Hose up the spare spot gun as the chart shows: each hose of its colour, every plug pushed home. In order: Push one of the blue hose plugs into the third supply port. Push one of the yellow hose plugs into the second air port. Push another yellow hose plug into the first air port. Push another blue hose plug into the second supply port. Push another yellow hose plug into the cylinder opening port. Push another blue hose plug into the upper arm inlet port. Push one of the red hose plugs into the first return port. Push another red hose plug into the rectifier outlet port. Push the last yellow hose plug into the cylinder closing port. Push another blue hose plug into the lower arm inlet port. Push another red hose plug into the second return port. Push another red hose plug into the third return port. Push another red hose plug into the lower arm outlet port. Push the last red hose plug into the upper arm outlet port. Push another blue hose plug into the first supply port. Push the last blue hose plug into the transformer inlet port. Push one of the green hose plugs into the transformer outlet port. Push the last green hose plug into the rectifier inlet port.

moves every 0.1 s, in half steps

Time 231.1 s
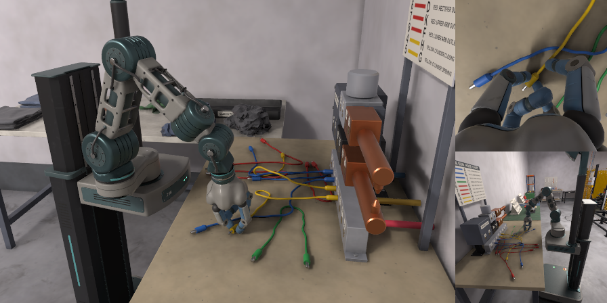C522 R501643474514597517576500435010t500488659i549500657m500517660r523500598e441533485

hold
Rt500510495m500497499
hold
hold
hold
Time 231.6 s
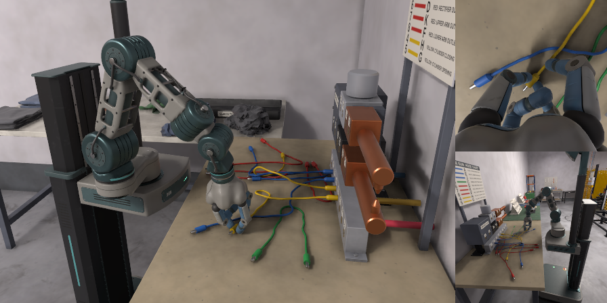C522 R501643475515597517576500435010t500490658i549500657m500518661r523500598e441533485

hold
hold
R504504498500490500500
R507504497502478499500
R515504495502460499500
R520504495504444498500
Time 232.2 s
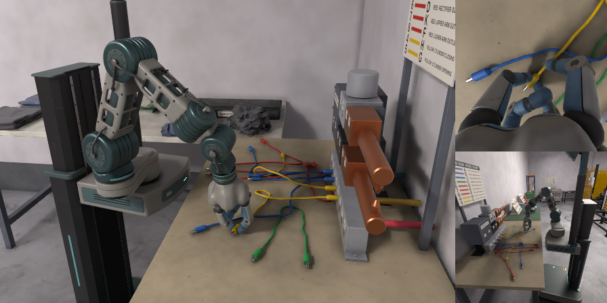C522 R501643474513597519582500443010t500490658i549500657m500519661r523500598e443534483

R523506493504434500500
R524506495504430500500t500499500
R528506498504428500500
R529506502504428500500t500500499
R528504503505430502500t500504498
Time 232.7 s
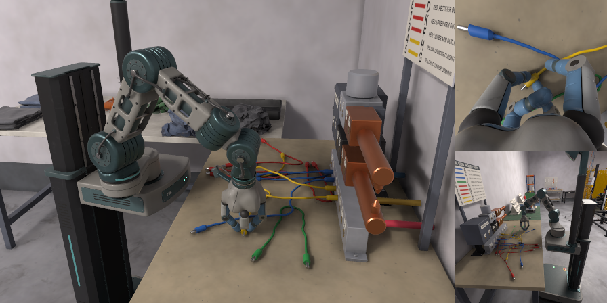C522 R508643473498596527600500507011t500487659i549500657m500516660r523500598e455540478

R526504503505436502500t500508496
R521504503503452501500m500497499
R514504502501468502500
R507504501500482500500
Rt500507497
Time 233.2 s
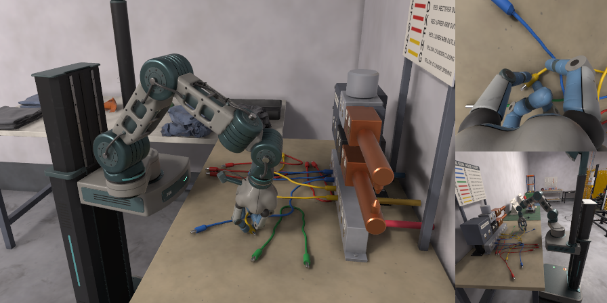C522 R512643473487596526590500543010t500488658i549500657m500516660r523500598e464543477

Rt500506498
Rm500497499
hold
Rt500508497
R501504502
